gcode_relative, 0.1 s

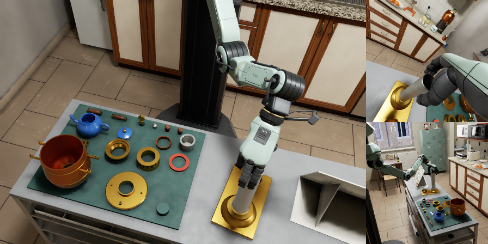R 726 359 276, 0 -1 -100, 97 -22 0, 70, tips 20 11 149, 31 101 150, 8 101 150, -13 48 79. Base. Camera 1274 299 1093, -61 -18 -77, -33 94 4

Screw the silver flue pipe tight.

G91 G1 X-0.4 Y0.0 Z0.1 A0.0 B0.1 C7.4 S71.0
